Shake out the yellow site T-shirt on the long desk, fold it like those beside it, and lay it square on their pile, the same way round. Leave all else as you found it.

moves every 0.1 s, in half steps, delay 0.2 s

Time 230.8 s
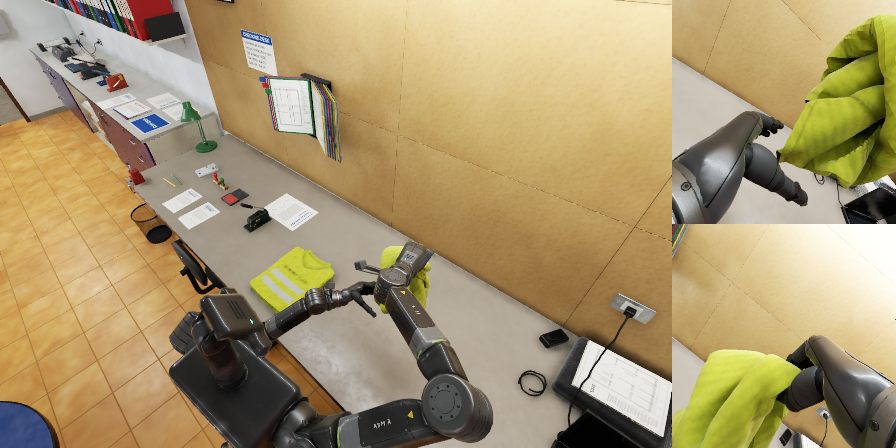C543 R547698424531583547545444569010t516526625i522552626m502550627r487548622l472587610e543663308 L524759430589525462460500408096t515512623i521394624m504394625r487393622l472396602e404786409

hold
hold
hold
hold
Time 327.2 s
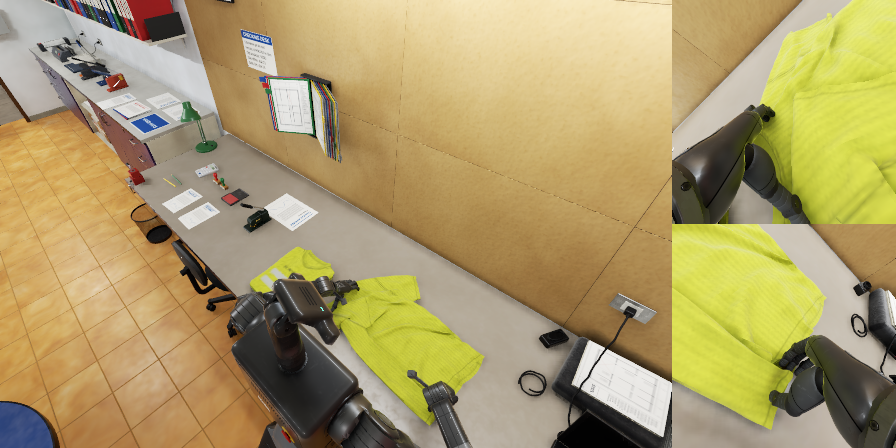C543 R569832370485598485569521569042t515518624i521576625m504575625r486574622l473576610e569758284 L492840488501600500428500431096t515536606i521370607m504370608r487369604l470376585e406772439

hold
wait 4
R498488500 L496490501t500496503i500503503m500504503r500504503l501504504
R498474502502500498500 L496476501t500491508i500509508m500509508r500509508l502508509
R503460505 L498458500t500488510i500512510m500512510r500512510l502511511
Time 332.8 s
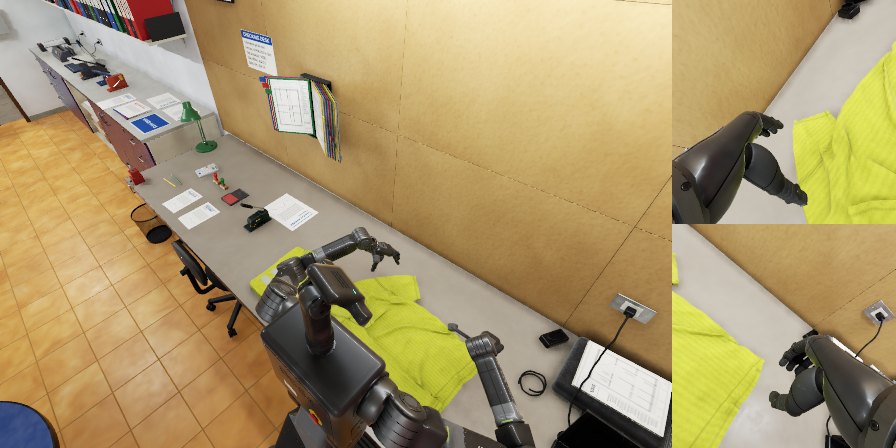C543 R609794398500600499571501570042t515518624i521575625m504575625r487576621l472578610e594748301 L538794500501600499406501467096t515512623i521394624m504394625r487393622l472395602e443758466

R497552497e484578503 L497552497e503556495
R500554498e484576502 L498554498e503558495
R498550498e488570503 L500548500e503554497
R500544500e493564504 L500544500e504552499
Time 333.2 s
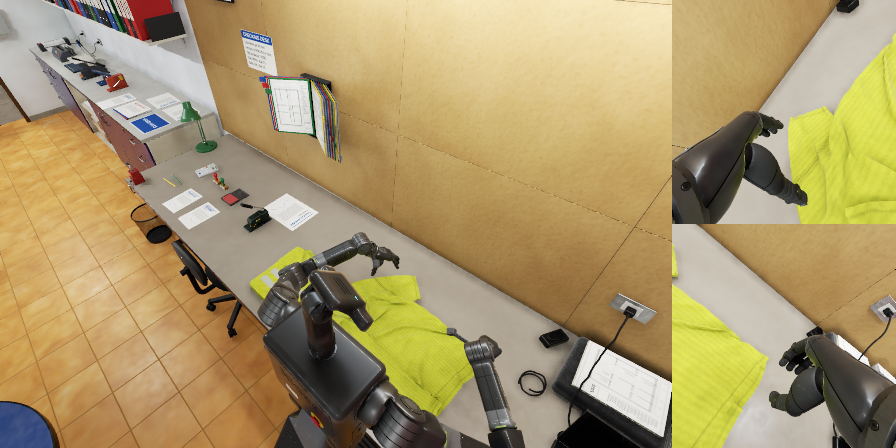C543 R608803398500600499571501570042t515518624i521575625m504575625r487576621l472578610e592759301 L538803500501600499406500467096t515512623i521394624m504394625r487393622l472395602e443765465

R498544498e493564504 L500544500e502552502
R498546498e493566504 L498546498e502552502
R498542498e493566504 L498542498e500552502
R500538498e493566506 L498536498e501550504
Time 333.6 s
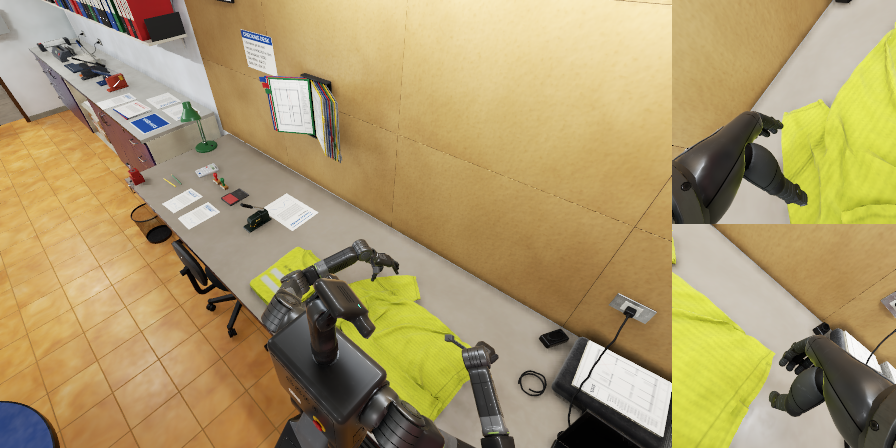C543 R608813398500600499571501570042t515518624i521575625m504575625r487576621l472578610e590773302 L538813500501600499406501467096t515512623i521394624m504394625r487393622l472395602e444776465

R500524500e496562509 L500524498e501546506
Re493544508 Le503528503
hold
hold
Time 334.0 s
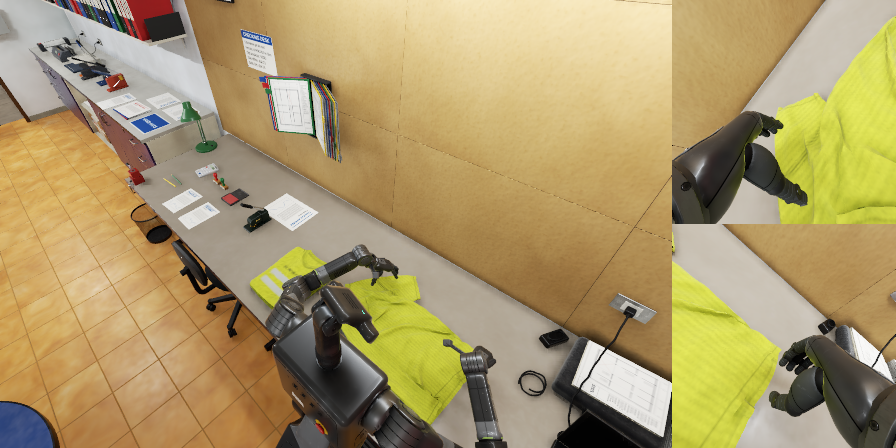C543 R608820398500600499571501570042t515518624i521575625m504575625r487576621l472578610e588785303 L538820500501600499406501467096t515512623i521394624m504394625r487393622l472395602e444786466

L498500498
hold
hold
R506502509t500504500i500495500m500496500r500495500l500497500 L517502504500494500500t500489502i500505501m500506500r500505500l500504502
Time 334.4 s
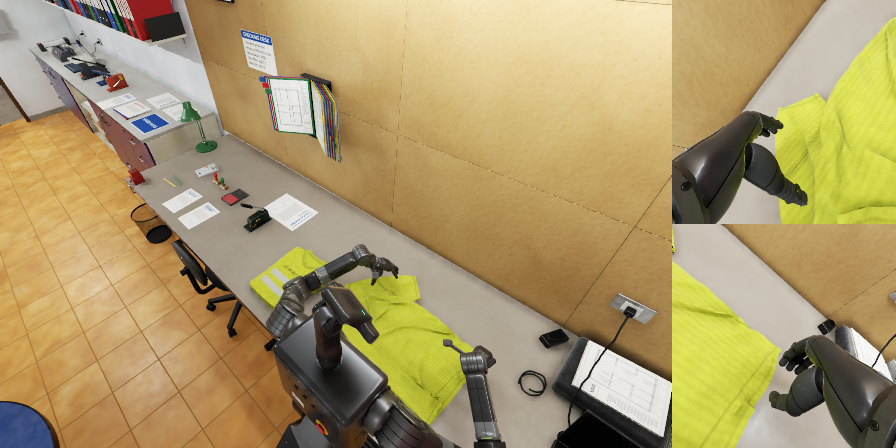C543 R608819398500600499571501570042t515518624i521575625m504575625r487576621l472578610e588788303 L538819500501600499406501467096t515512623i521394624m504394625r487393622l472395602e444787466

R513506520 L538506512500486500500t500483502i500511501m500511500r500511500l500508504
R522514534t500504500m500496500l500497500 L564514519500478500500t500484501i500512501m500512500r500512500l500508504
R526520543t500504500m500499500r500498500l500497500 L577518524500472500500t500489500i500512500m500512500r500511500l500505503
R529522547t501513498i500494499m500497500 L586518526502470500500t500490500i500511500m500512500r500512500l500506503
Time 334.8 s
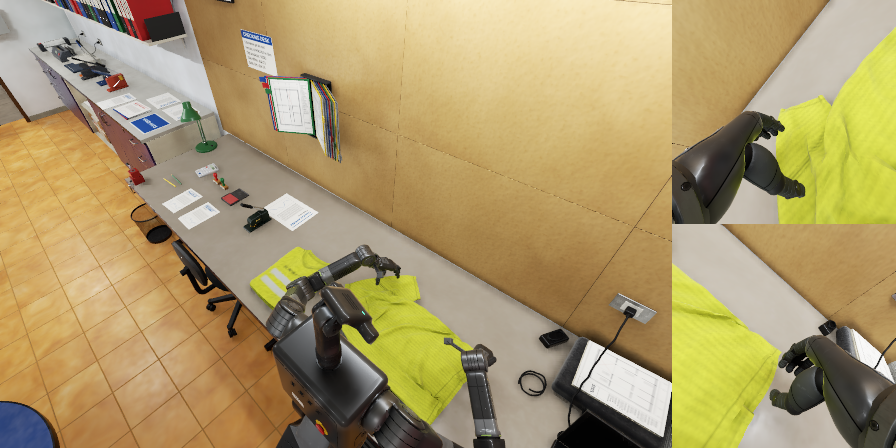C543 R610820401500600499571501570035t515522624i521571625m504572625r487572621l472575610e588788305 L543820502501600499408500462083t515500625i521403626m504402625r487401622l472401605e448787466

R528522545t500501500i500499500m500500501 L587516530502468500500t500487500i500511500m500512500r500512500l500510503
R530522543t500507498i500495499m500497499 L586516528502470500500t500487500i500511500m500512500r500512500l500510502
R528522543t499494501i500503500m500501500 L585518524502470500500t500489500i500512500m500512500r500512500l500511501
R525518540 L574518520502474500500t500493500i500512500m500512500r500512500l500512500
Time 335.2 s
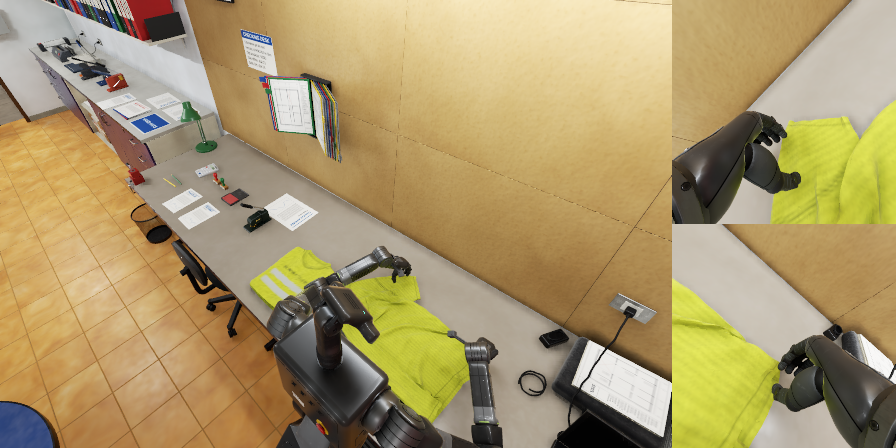C543 R616825410499600499571501570025t516528623i521568625m504570625r487570621l472573610e588790314 L560824508501600499417500444054t515486625i521417626m504416625r488416622l472411609e466787464

R517512531i500503501m500501501 L557516516502480500500t501493498i500505499m500503499r500506500l500510500
R508504519 L531508510502488500500t500501500i500502500m500501500l500501500
Lt500498500i500503500m500501500r500502500l500502500
L498498500t501486497i500510498m500507499l500504500
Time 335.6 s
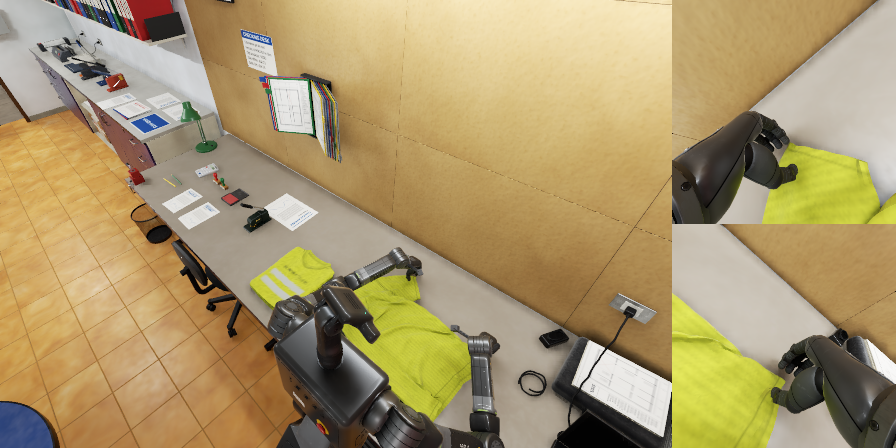C543 R621829417499600499571501570031t515524624i521570625m504570625r487570621l472573610e588791323 L574828512500600499427500431033t515475624i521428625m504427625r488428622l472424609e484781460

Lt500499500i500502500m500502500l500502500
Lm500501500l500503500
R500504498 L498504498
R497514497 L497516497
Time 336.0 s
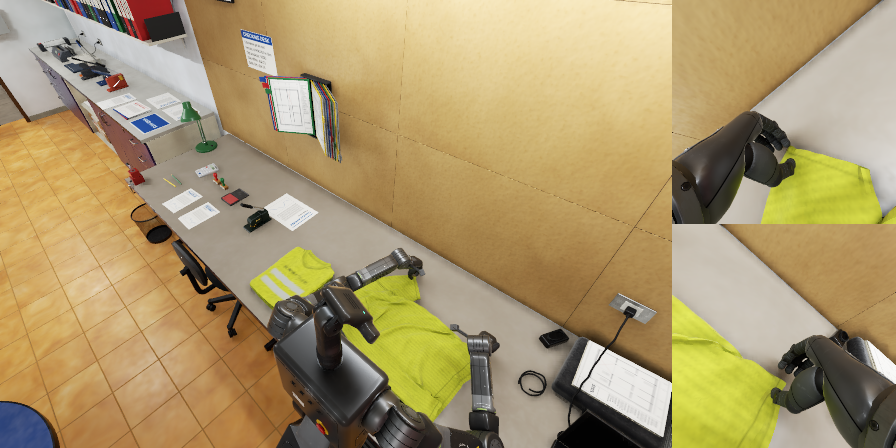C543 R621829418500600499571501570031t515524624i521570626m504570625r487570621l472573610e587791324 L574828512501600500428500431023t516470623i521433625m504431625r488430622l472426609e486780459

R495522497 L497526495
R493526497 L497526497
R494524499 L497524497
R492524500 L497522497
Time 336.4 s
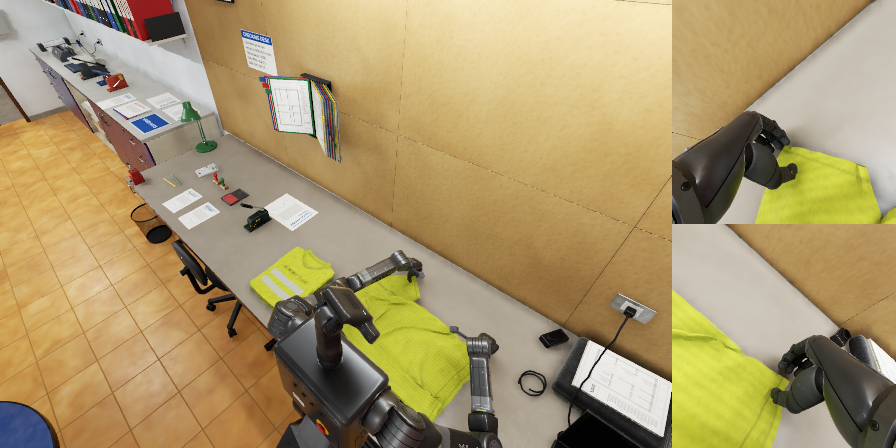C543 R621832417500600499571501570031t515524624i521570626m504570625r487570621l472573610e587792323 L574832511501600500428500431031t515476624i521431625m504430625r488430622l472428609e487781458

R494518499 L497518495
R496510499
hold
Lt500501500
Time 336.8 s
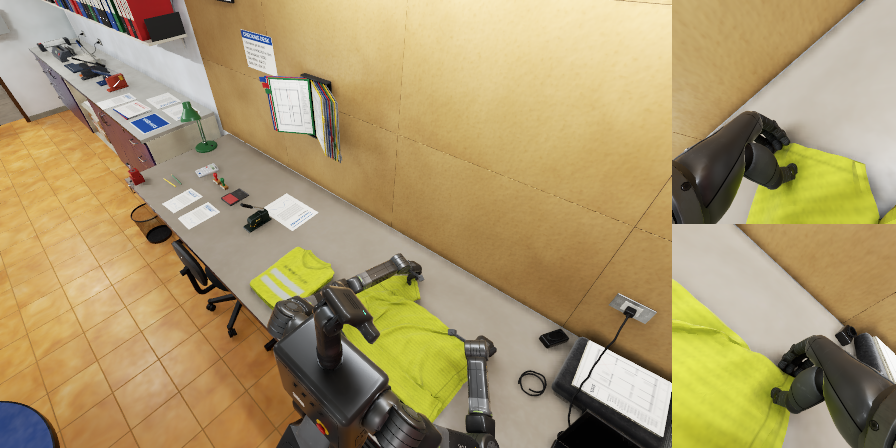C543 R620836417500600500571501570031t515524624i521570626m504570625r487570621l472573610e585794323 L574836511501600500428500431030t515476624i521431625m504430625r488430622l472428609e487782457

L498502500i501499500
hold
R498502498
hold
Rt501502501i500497500m500497500r500498500l500498500 Lt500499500i500502500m500502500r500503500l500503500
Rt501504500i500494500m500495500r500496500l500495500 Lt500496500i499505500m500504500r500505500l500505500
Rt500505500m500495500r500496500 Lr500505500l500505500
Rt500506500i500494500m500494500r500496500l501494500 Li500505500m500504500r500505500l500505500
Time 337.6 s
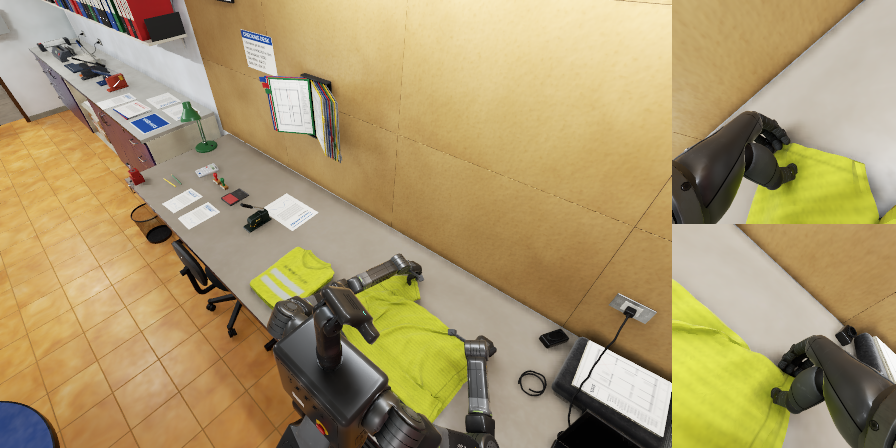C543 R620836417500600499571501570030t515524624i521569626m504569626r487570621l472573610e585794323 L574836511501600500428500431031t515476624i522430625m504431625r488430622l472428609e487782457

Ri500494500m500494500r500496500l501494500 Lt500496500i500505500m500504500r500505500l500505500
Rt500505500i500494500m500494500r500496500l500494500 Li500505500m500504500r500506500l500505500
Rt501506500i500494500m500494500r500496500l500494500 Lt500496500i500505500m500504500r500506500l500505500
Rt501507500i500494500m500494500r500496500l500494500 Lt500496500i500505500m500504500r500506500l500505500
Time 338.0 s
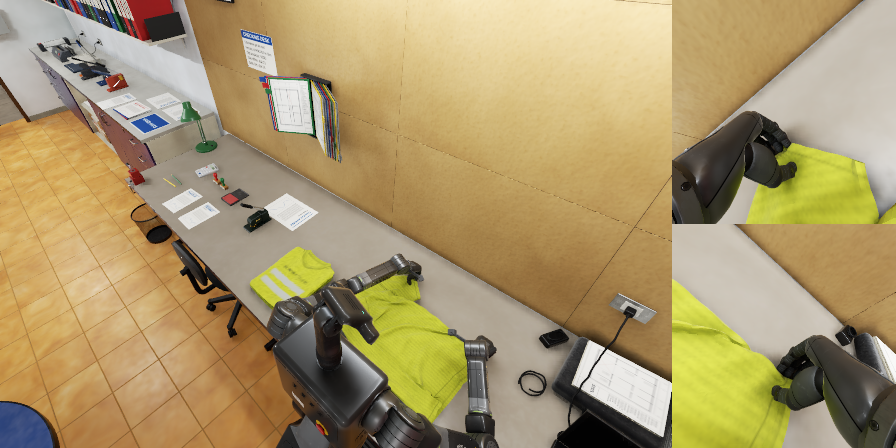C543 R620836417499600499571501570019t514528625i521562626m504562626r487565621l473565610e585794323 L574836511501600500428500431022t515473624i521436625m504436625r488437622l472435609e487782457

Rt501507500i500494500m500494500r500496500l500494500 Lt500495500i500505500m500504500r500506500l500505500
Rt500508499i500493499m500494499r500496500l500494500 Lt500495500i500506500m500504500r500506500l500505500
Rt500508499i500493499m500494499r500496500l500494500 Lt500495500i500506500m500504501r500506500l500506500
Rt500508499i500493498m500494499r500495500l500494499 Lt500494500i500506500m500504501r500506500l501506500
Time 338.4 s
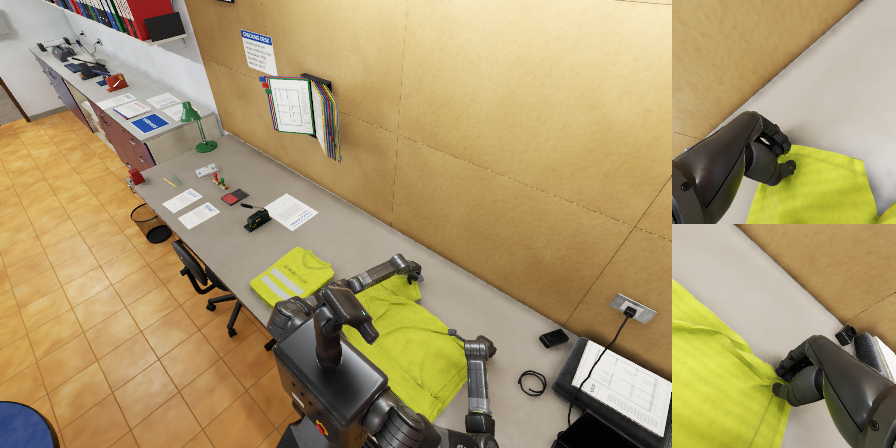C543 R620836417499600500571501570008t515532625i521555626m504555626r487560621l472558610e585793323 L574836511501600500428500431013t515470624i521442626m504441625r487444622l472441609e487782457

Rt500503499m500495500r500495500l500495499 Lt500494500i500507499m500505500r500505499l501506500
Rt501512496i499494498m500497498r500493500 Lt500493499i500507498m500506499l501505500
Rt503528489i498486494m501493496r500493500 Lt500492499m500506499l500503500
Rt505541480i498479490m501490494 Lt501496499m500506500r500501500
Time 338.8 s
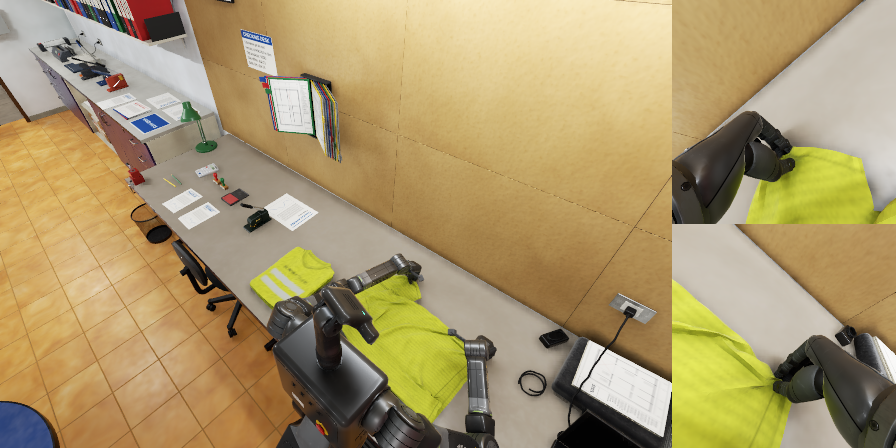C543 R620836417500600500571501570001t515535626i521550626m504551626r487554621l472551609e585793323 L574836511501600500428500431005t515466625i521448626m504445626r487451622l472448609e487782457

Rt506544476i499477488m501489493 Lt501495499i499502500m500501500
R498502498 L496498499t502478493i498510496m501505497
R495498497r500499500 L496492499t504464484i497518492m501508495
R495490497 L493480497t506456476i497523488m501511493
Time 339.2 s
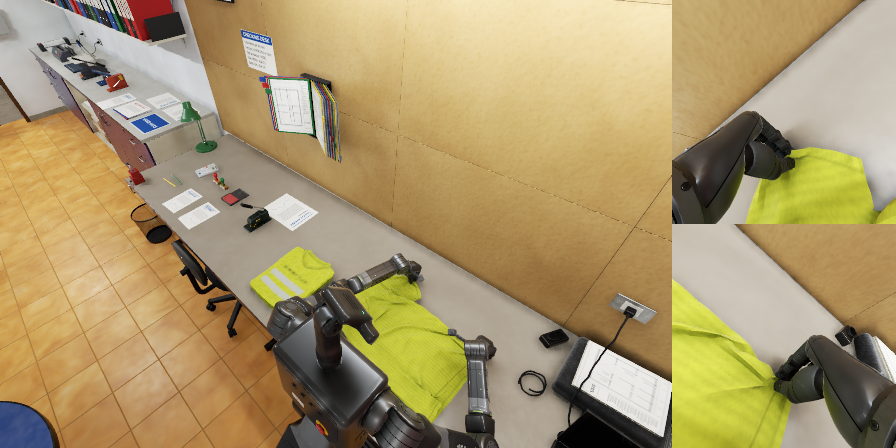C543 R620836417500600500571501570000t514536625i520550625m505551626r487548621l472549609e585794323 L574836511501600500428500431001t514466626i522450626m504450626r487453621l472451609e487782457

R494484493m497488494 L493470495i497524488
R494476491 L490462492m501511494
R492474492 L488460490
R494476493 L488460490
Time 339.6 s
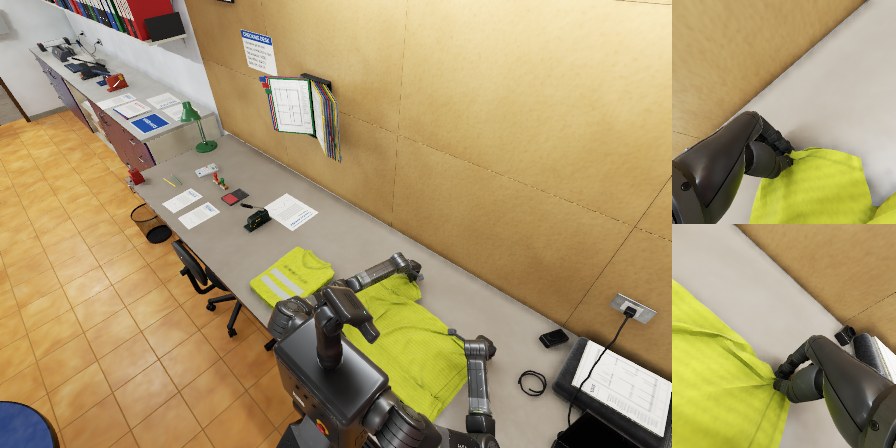C543 R619835417500600499571501570000t515537625i521550626m507551625r487547621l472549609e585793322 L573833510501600500428500431000t513461625i522450626m503450625r487453621l472451609e485783458

R495476495t506542477m501488494 L489462488t508459477i496525487m503511494
R497480495i497476488 L490466490
R495482495 L490470492
Ri497475487 L492478493
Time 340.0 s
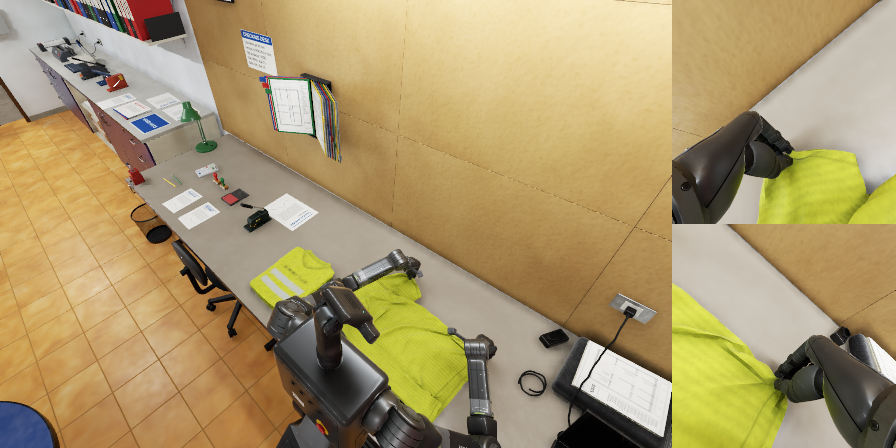C543 R618831415500600499571501570000t515539625i521551626m504550625r487547621l472549609e586792321 L571826509501600500428501431000t513461624i522450626m502451625r487453621l472451609e482783459

Rt506542476 Lm502512494
Rm501488493
hold
hold
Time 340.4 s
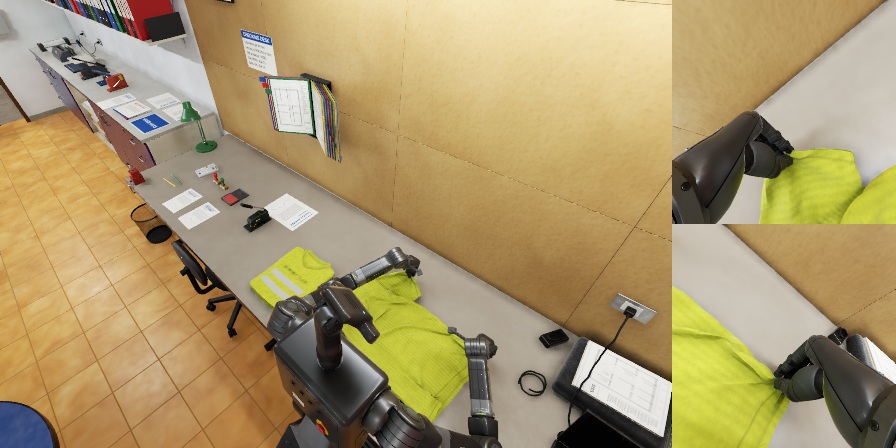C543 R618829415500600499571501570000t515539625i522551626m504549625r487547621l472549609e587792321 L570822507501600500428500431000t513461624i522450626m504450625r487453621l472451609e480784460

hold
Rm499487493
hold
hold
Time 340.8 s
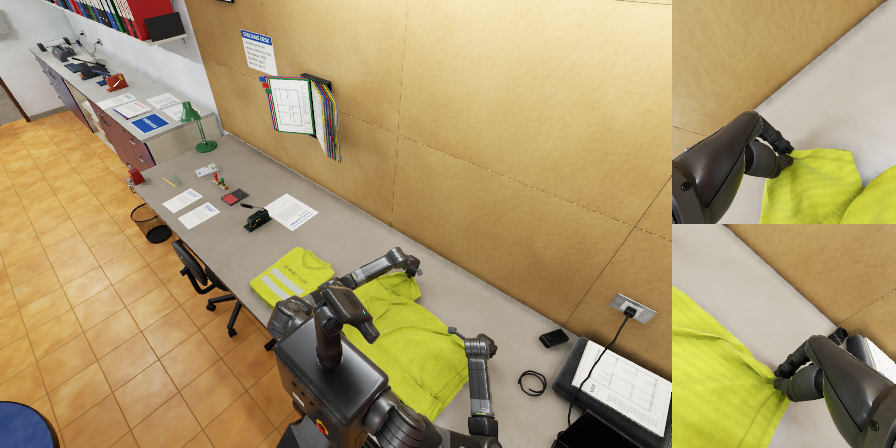C543 R618829415500600499571501570000t516539625i522551626m506550626r487547621l472549609e587792321 L570822507501600500428500431000t514461625i522450626m507449626r487453621l472451609e480784460

hold
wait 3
R497494495502500498500 L490482494502500498500
R494490489 L480464486503500497500
R491486486505500495500 L467444479505500495500e458508515
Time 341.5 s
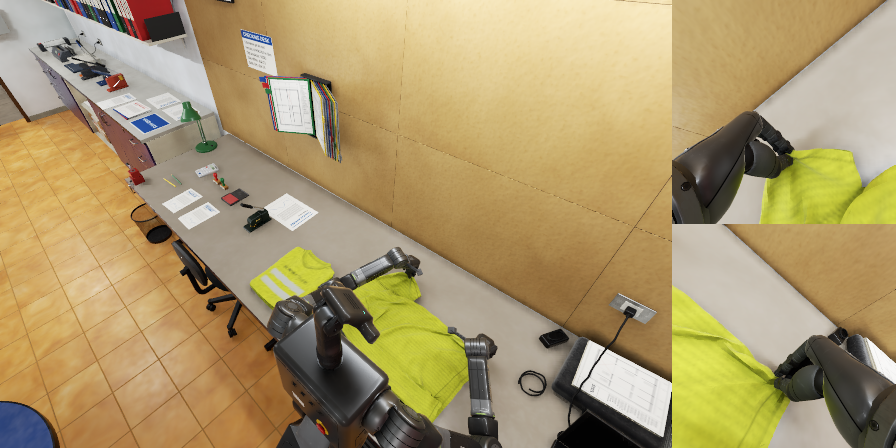C543 R618829415500600499571501570000t515540625i522551626m503548625r487547621l472549609e587792321 L570822507501600500428500431000t514461625i522450626m507449626r487453621l472451609e480783460

R488484482507500492500 L461436470505500495500e452508515
R488482482507500492500 L455438463505500495500e450510513
R488484482507500494500 L456446459505500495500
R488488482507500494500 L454456457507500492500
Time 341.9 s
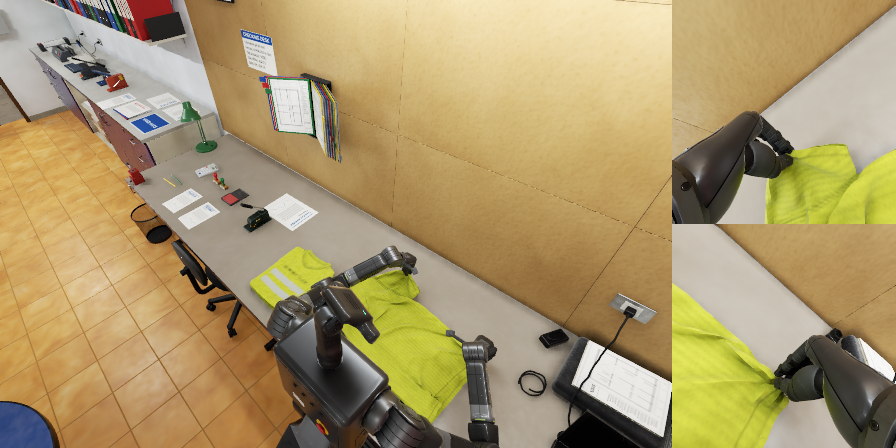C543 R616826412504600503571495570000t515540625i522551626m503548625r487547621l472549609e586792317 L564811503504600503428505431000t514461625i522450626m507449626r487453621l472451609e473785462

R485490481507500492500 L451464455507500492500
R484488481507500492500 L445468453507500492500
R483488479507500492500e495496468 L442470451507500494500t507459477
R482488482508500492500e495496468 L439472448507500494500
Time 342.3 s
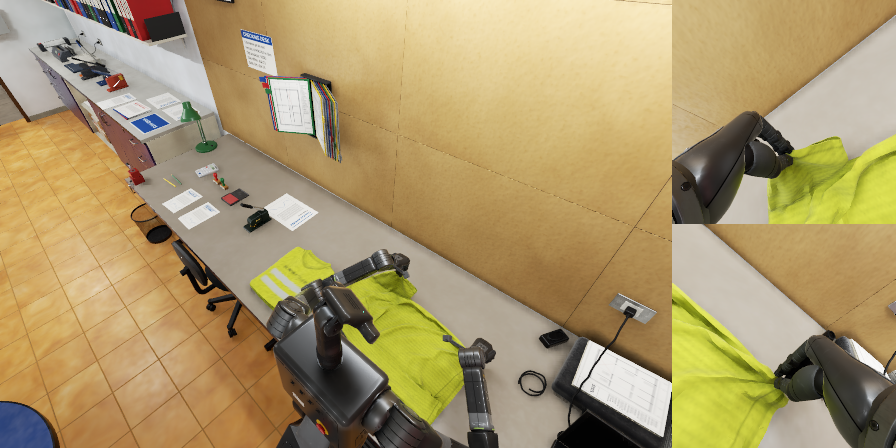C543 R614824409508599507571489570000t515539625i522551626m503548625r487547621l472549609e585793311 L555803494510599508429513431000t514461624i522450626m507449626r487453621l472451609e463789463

R481492480508500492500 L438478444507500494500
R482496482507500492500 L440488442507500492500
R482498483507500492500 L441500439507500492500
R482504483508500492500 L444514441507500492500
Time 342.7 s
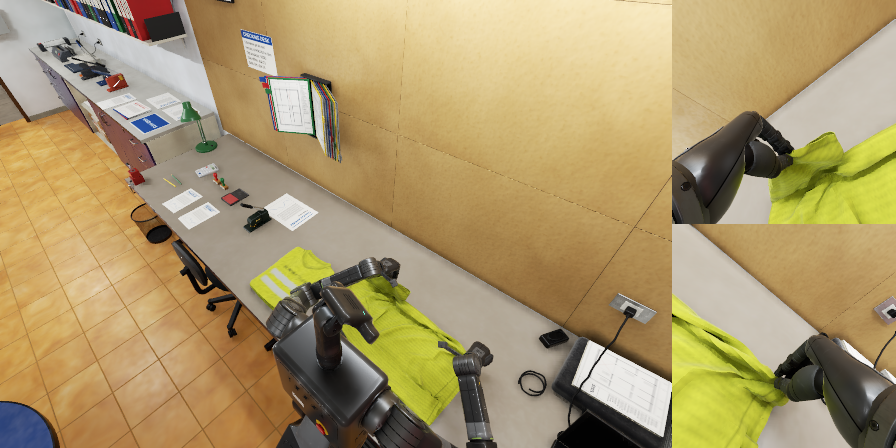C543 R611823405513598513570482569000t515539625i522551626m503548625r487547621l472549609e584792305 L544798484514598513430520432000t514461624i522450626m507449626r487453621l472451609e451792462

R482508483508500492500 L444524443507500492500
R482512485508500490500 L447534444508500492500
R483512487508500490500 L447540444508500492500
R483514489508500492500 L450544448508502492500e420510460
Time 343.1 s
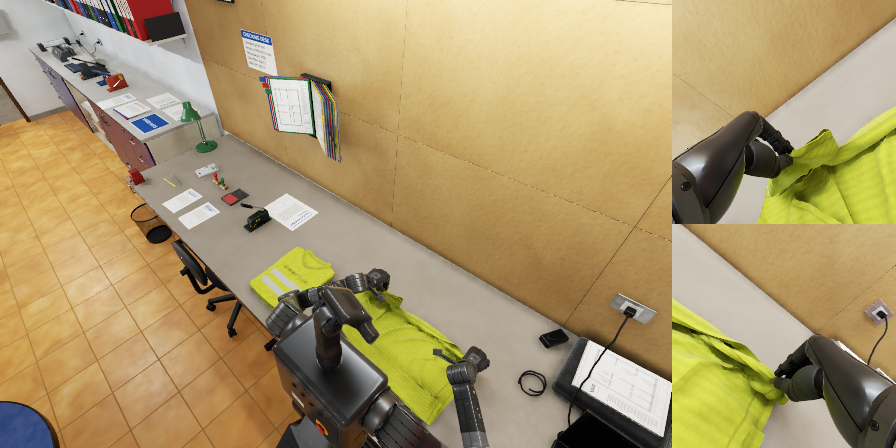C543 R608824402519597518569474568000t515539625i522551626m503548625r487547621l472549609e581794299 L533801473520596518431527433000t514461624i522450626m507449626r487453621l472451609e438797457

R486514491508500492500 L453546453507502492500e422504460
R486516491508500492500 L460550460507500492500e429504456
R486516491507500492500 L465556463507500492500e436504451
R489518494507500492500 L469564464507500494500e440504450
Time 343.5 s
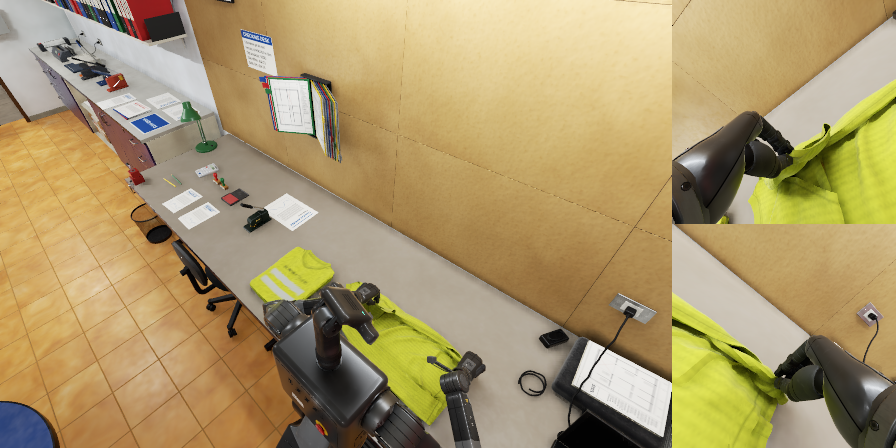C543 R605826401524594523567466566000t515539625i522551626m503548625r487547621l472549609e577796294 L523810463526594524432535435000t513461624i522450626m507449626r487453621l472451609e422799449

R491518496507500494500 L470566468507500494500e446502450
R493518497505500495500 L478560476505500495500
R496514499503500497500 L486548485503500495500
R498508500502500498500 L496528493
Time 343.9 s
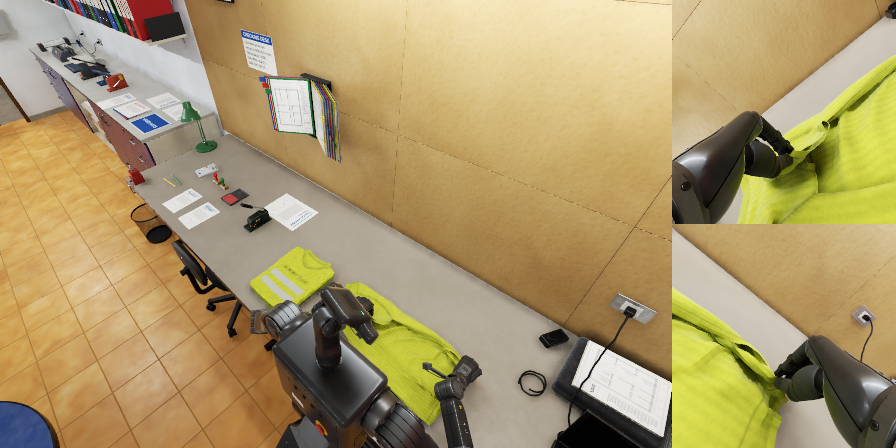C543 R603830399529592528565460565000t515539625i522551626m503548625r487547621l472549609e572798291 L517822457530591528434541437000t513461624i522450626m507449626r487453621l472451609e410800439

hold
hold
hold
hold
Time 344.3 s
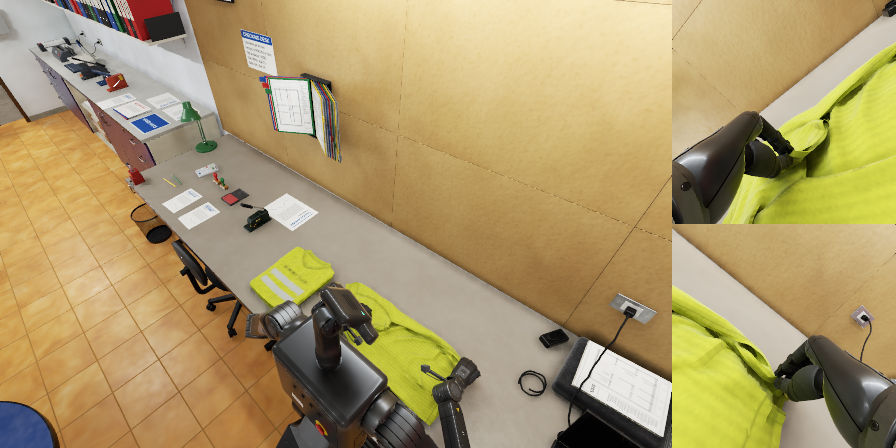C543 R602831399530591529565459564000t515539625i522551626m503548625r487547621l472549609e570799290 L516827455531591529435543437000t513461624i522450626m507449626r487453621l472451609e407800434

hold
R502500502
R505500503 L503500503
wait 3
R505494503498500502500 L507486513498500502500
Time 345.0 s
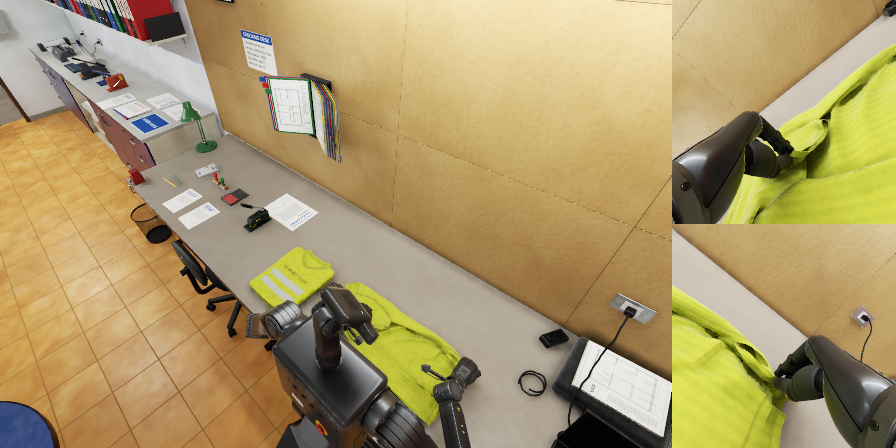C543 R603831400530591529565459564000t515539625i522551626m503548625r487547621l472549609e570799291 L517827455531591529435542437000t513461624i522450626m507449626r487453621l472451609e407800435

R508486508495500505500 L516470525495500507500
R515476513490500510500 L526454541490500510500
R518470515488500513500 L532446550487500513500
R520468514487500513500 L535440558487500513500
R517468513487500513500 L533440558487500513500
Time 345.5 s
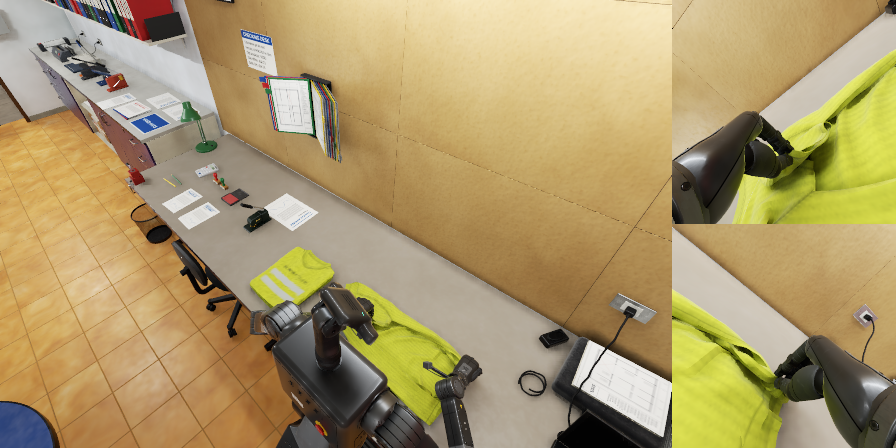C543 R604829401527593526566463565000t515539625i522551626m503548625r487547621l472549609e573798293 L519823459528592526433538436000t513461624i522450626m507449626r487453621l472451609e412800440

R516466509487500513500 L531440555488500513500
R516464509488500513500 L529440555488500513500
R514462507490500510500 L527442558490500510500e559468553
R513464505490500510500i496474487 L526444560490500508500
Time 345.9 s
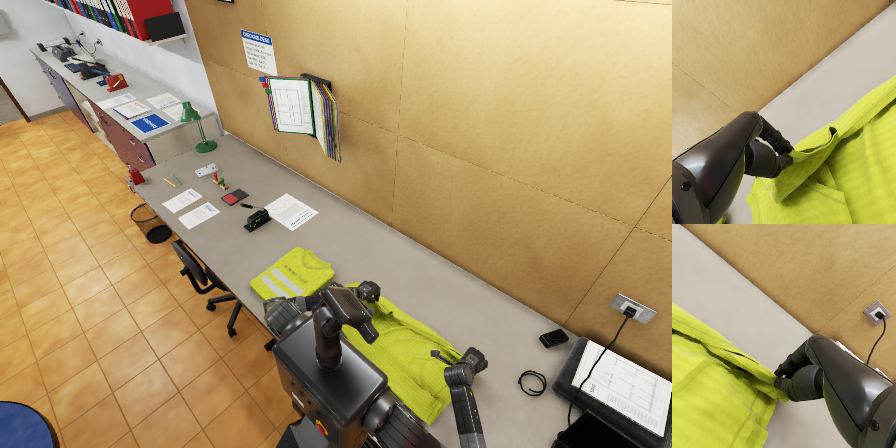C543 R607823403518597517569475568000t515540625i522551626m503548625r487547621l472549609e580794299 L525811470519597518431526433000t513461624i522450626m507449626r487453621l472451609e425797452

R511468502492500508500 L520454555492500508500
R506476499493500506500 L515466542493500506500
R502486498497500503500 L507482521
hold
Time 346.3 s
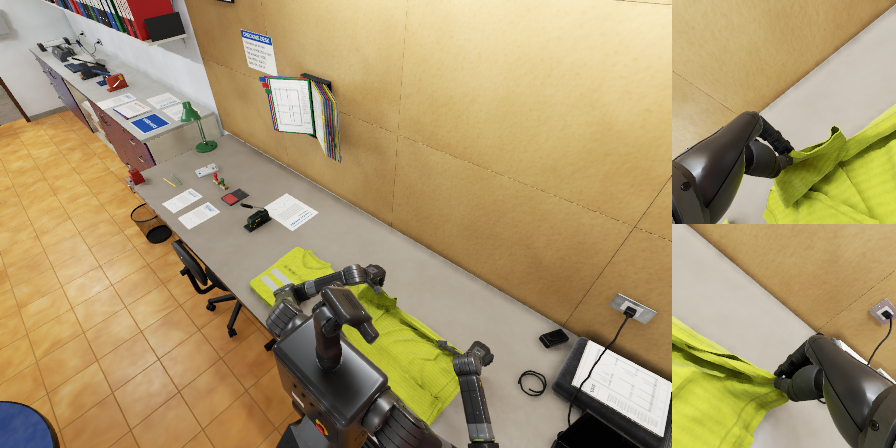C543 R610817404511599511570485569000t515539625i522551626m503547625r487547621l472549609e585791304 L530801481512599511429516432000t513461624i522450626m507449626r487453621l472451609e436791462

R500496498
hold
L500498500
hold
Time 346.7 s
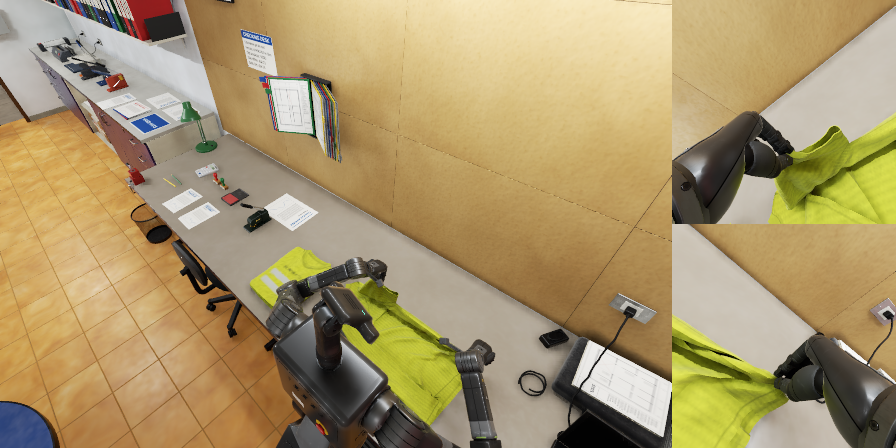C543 R610815403510599509570487570000t515540625i522551626m503547625r487547621l472549609e586790305 L531799484511599509429514431000t513461624i522450626m507449626r487453621l472451609e438790463

hold
Rt505542477
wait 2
Rm502489494
hold
R497500495t505541476 L493500495
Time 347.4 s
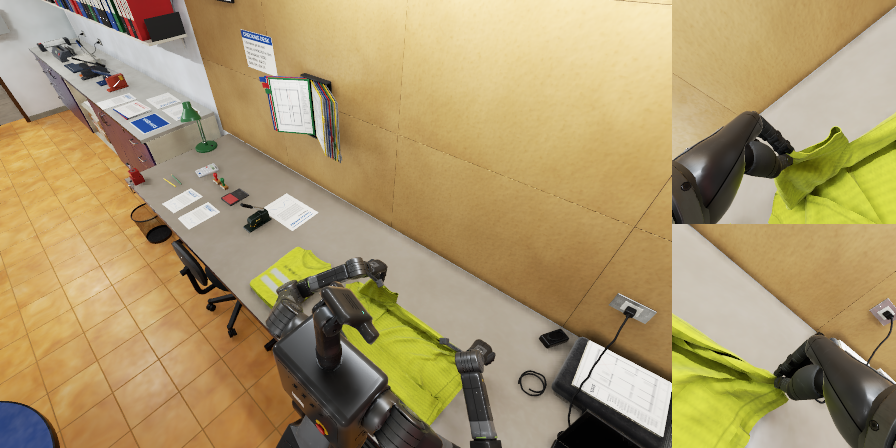C543 R610815403510599509570487570000t515540625i522551626m503548625r487547621l472549609e586790305 L531799484511599509429515431000t513461624i522450626m507449626r487453621l472451609e438790463

R491504488502500498500e498496482 L481504488502500500500
R484508481505500495500e494498471 L469508478505500497500
R476512475507500494500 L458514468507500494500
R471516472508500492500 L453522461508500492500
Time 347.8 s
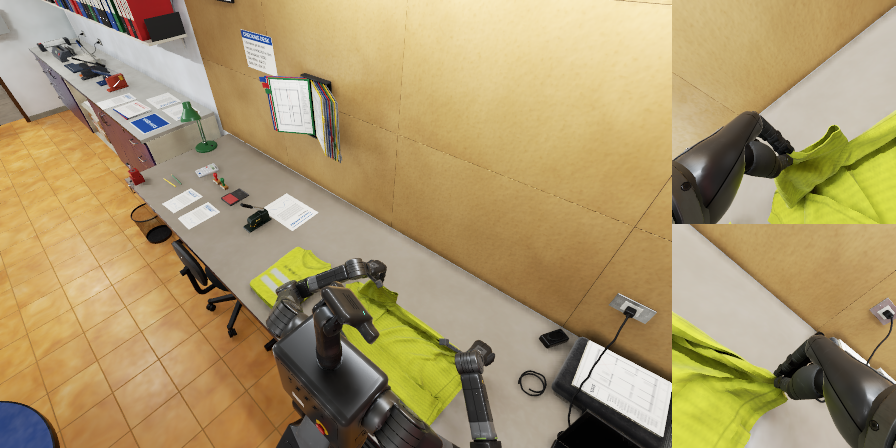C543 R609816402510599509570486570000t516540625i522551626m505548625r487547621l472549609e586790303 L530799483511599509429515431000t513461624i522450626m507449626r487453621l472451609e436790463

R471518472508500492500 L454526461508500492500
R472520475508500492500 L459528462508500492500
R479520478508500492500 L463530463507500492500
R482522482507500492500 L466532465507500492500
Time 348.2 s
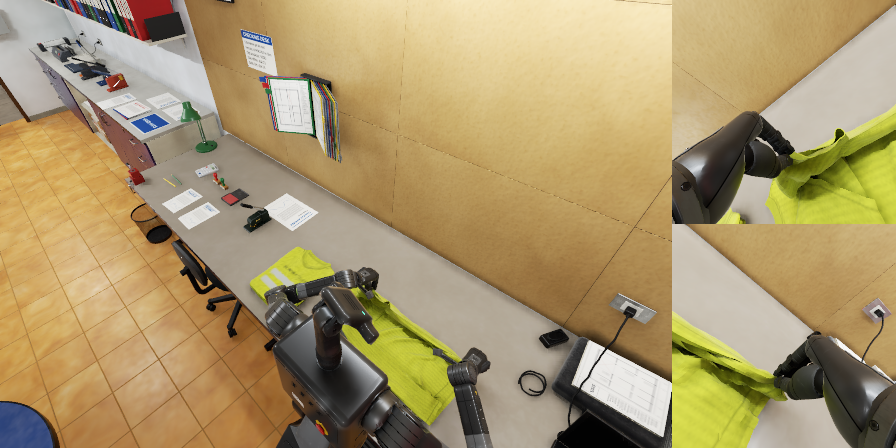C543 R605819398515598514570479569000t516540625i522551626m505548625r487547621l472549609e582790295 L522803477516598515430522432000t513461624i522450626m507449626r487453621l472451609e424791458

R482522485507500492500 L468534468507500492500
R483524487507500494500 L471538470507500494500
R485524487507500494500 L475544471505500495500
R487524488505500495500 L476552473505500495500
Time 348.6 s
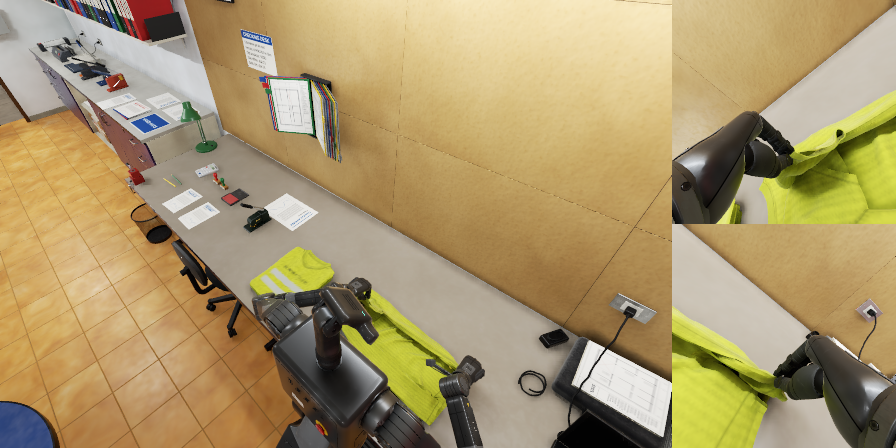C543 R601823394520596519568472567000t516540625i522551626m505548625r487547621l472549609e578792289 L515810470522596520431529433000t513461624i522450626m507449626r487453621l472451609e412792451

R490526490505500493500 L477556472505500495500e457502454
R492526493505500495500 L480554474505500495500e461502455
R495522495505500495500 L485546479505500495500e473504461
R497516497 L491536486
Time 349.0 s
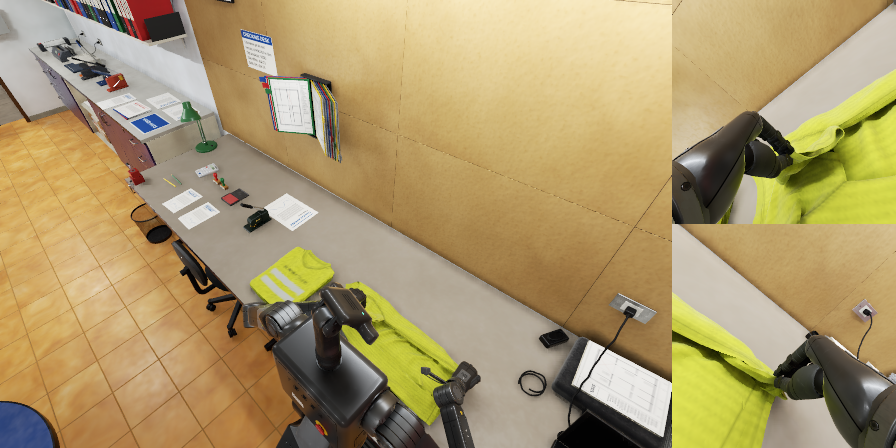C543 R598828392524594523567466566000t516540625i522551626m505548625r487547621l472549609e573793285 L510819465525594523432534435000t513461624i522450626m507449626r487453621l472451609e403793442

L495520495
hold
L501500504502500500500
hold
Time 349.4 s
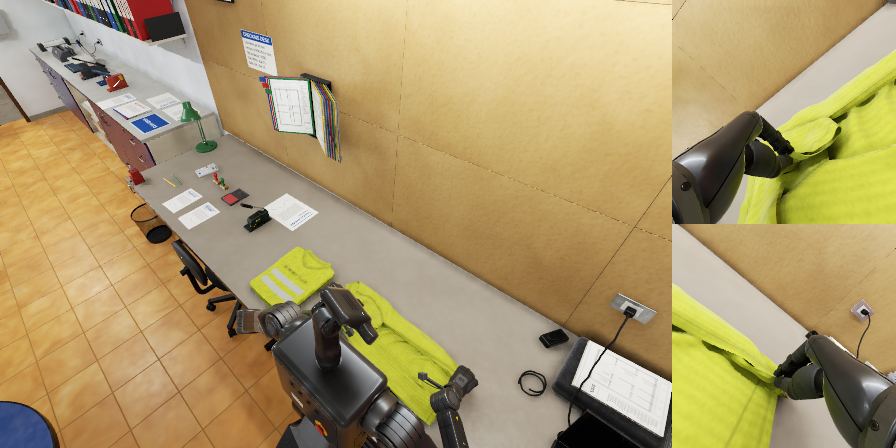C543 R597831391527593525566463565000t516540625i522551626m505548625r487547621l472549609e570794283 L508827461527593525433537435000t513461624i522450626m507449626r487453621l472451609e399794436

hold
hold
hold
R503502503
hold
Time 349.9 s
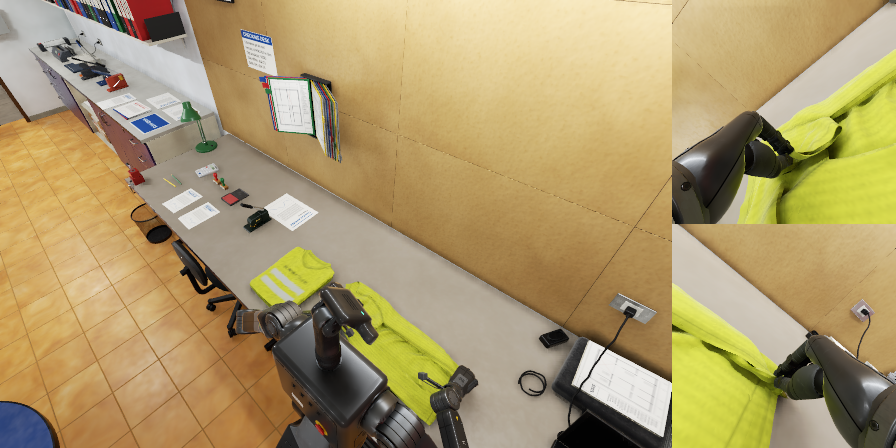C543 R597831391527593525566463565000t516540625i522551626m505548625r487547621l472549609e570794283 L507827462528592526433538436000t513461624i522450626m507449626r487453621l472451609e399794436

R503500503
hold
hold
hold
R508506508498500502500 L507508496497500503500
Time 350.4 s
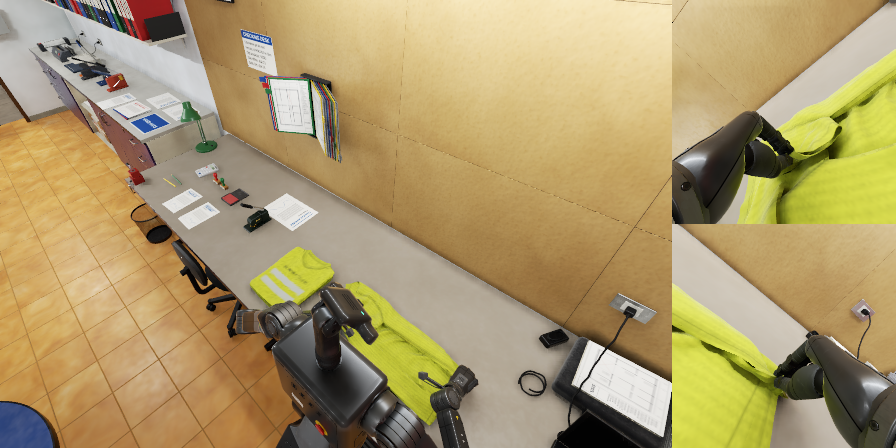C543 R598831391527593525566463565000t516540625i522551626m505548625r487547621l472549609e570795283 L508827462528592526433538436000t513461624i522450626m507449626r487453621l472451609e399794436

R512510518495500505500 L512518491495500505500
R510508516 L511516494
hold
L500500502498500500500
hold
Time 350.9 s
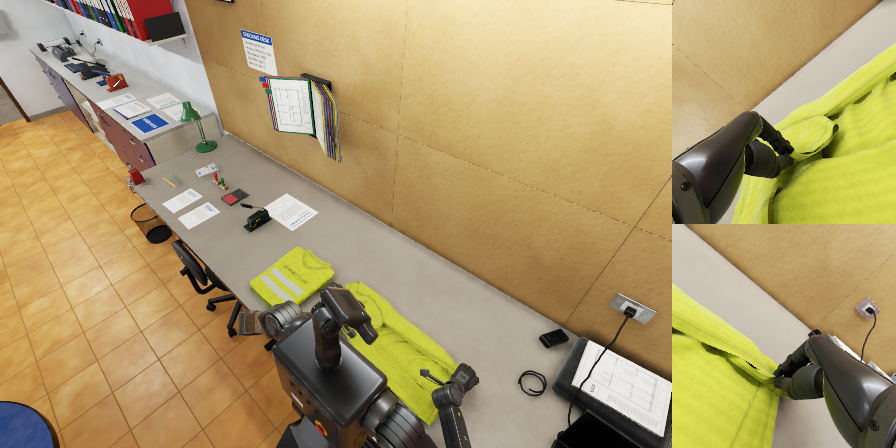C543 R599833393524594523567466566000t516540625i522551626m505548625r487547621l472549609e571795286 L509829460526594524433535435000t513461624i522450626m507449626r487453621l472451609e401796435

hold
R502502502
hold
Rt504538479i496477489m500490494r500502500l500501501 Lt507462480i496522489m498512494r500498500l499498500
Rt502518491i498493496m499503498r499512501l498509502 Lt504482491i498503498m497499497r499489501l498490501
Rt499492499i499513500m498517500r499521501l499519501 Lt502508499i499486500m498485500r498476502l499478501
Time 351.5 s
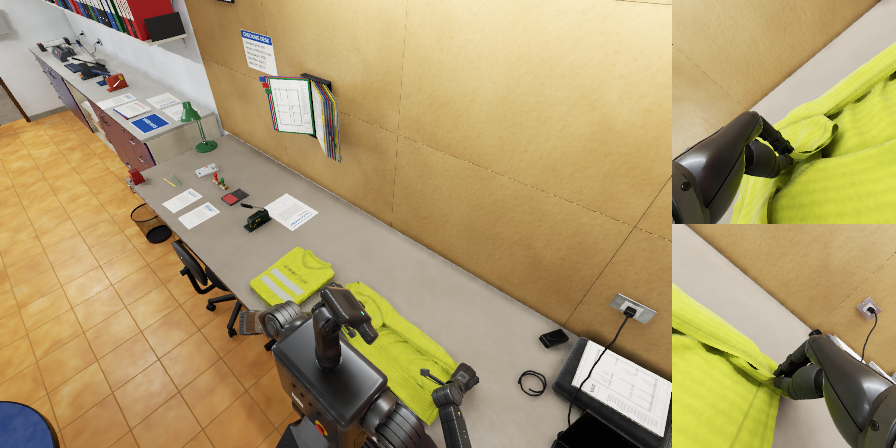C543 R599833393524594523567466566000t516540625i522551626m505548625r487547621l472549609e571795286 L509829460525594523433535435000t513461624i522450626m507449626r487453621l472451609e401796436

Rt499479500i499519500m498522501r500522501l501525500 Lt502520500i500479500m501479500r499474501l500478500
Rt499475500i498519499m499519500r501513499l502518499 Lt503525501i499480499m501483499r501484499l501487499
Rt500483500i499514499m500512499r501509499 Lt501517501i500486499m501489499r502493498l501493499
Rt500495500i500505499m500505499l501503499 Lt500505501i500495500l501495499
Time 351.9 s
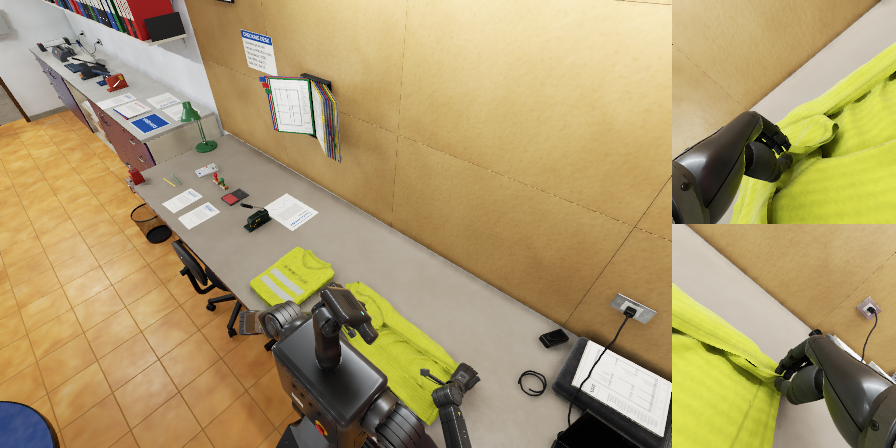C543 R599833393524594523567466566012t515535624i522561626m504563626r486565622l471567610e571796286 L509829460525594523433535435013t515465623i521439626m503437626r486432623l471432611e401796436

Li500499500m500498501
hold
Lt500499500
hold
